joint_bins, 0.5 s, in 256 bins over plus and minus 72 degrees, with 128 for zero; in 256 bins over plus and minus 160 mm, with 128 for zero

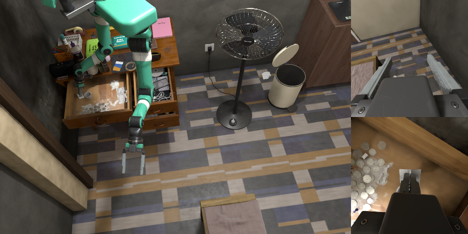R joints 19 1 71 1 -54 -9, 307 -301 689, 29 -9 -95, -18 -98 4, 2. L joints 42 9 102 -1 -50 1, 386 554 972, 64 60 -48, 69 -73 0, 80. Torso joints 413. Base. Camera 489 1157 2308, -29 -44 -85, -76 64 -7

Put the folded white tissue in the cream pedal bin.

122 94 183 138 128 120 17 128 128 128 128 128 128 255 128 128 128 128
